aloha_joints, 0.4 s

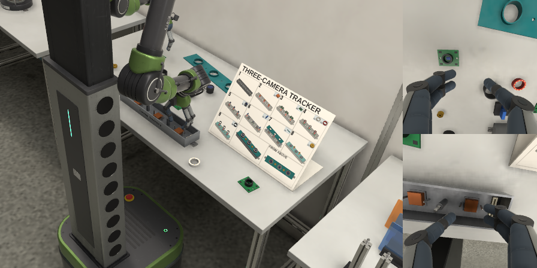R joints -13 -33 105 41 -77 79, 206 -122 60, 0 -1 -100, 23 -97 1, 50, tips 0 -34 145, 12 33 146, -12 32 146. L joints 20 14 69 37 -100 67, 512 311 104, 0 0 -100, -7 -100 0, 50, tips 0 34 146, 12 -33 147, -12 -33 147. Torso joints 816. Base. Camera -754 -1090 1123, 58 51 -63, 70 -71 8
[0.355, 0.247, 1.211, 0.640, -1.747, 1.163, 0.40, 0.000, 0.034, 0.146, 0.012, -0.033, 0.147, -0.012, -0.033, 0.147, -0.226, -0.573, 1.838, 0.711, -1.336, 1.371, 0.39, 0.000, -0.034, 0.145, 0.012, 0.033, 0.146, -0.012, 0.032, 0.146, 0.816, 0.000, 0.000, 0.000]

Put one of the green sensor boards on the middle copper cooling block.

[0.355, 0.249, 1.207, 0.640, -1.746, 1.162, 0.40, 0.000, 0.035, 0.146, 0.012, -0.034, 0.147, -0.012, -0.034, 0.147, -0.505, -0.403, 1.857, 0.687, -1.285, 1.733, 0.40, 0.000, -0.035, 0.145, 0.012, 0.034, 0.146, -0.012, 0.033, 0.146, 0.816, 0.000, 0.000, 0.000]
